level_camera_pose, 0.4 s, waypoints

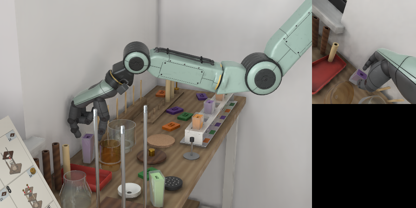R -184 597 1337, -5 100 0, -98 -5 18, 22, tips 20 27 149, 20 86 150, 8 52 89, -14 49 79. Base. Camera 681, 0 35 94, 100 -1 0
R454649584495600500402495518022t500500500i500500500m500500500r500500500 B500500500

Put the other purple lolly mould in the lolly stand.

R454652584495600501402494517022t500499500m500500501r500500501
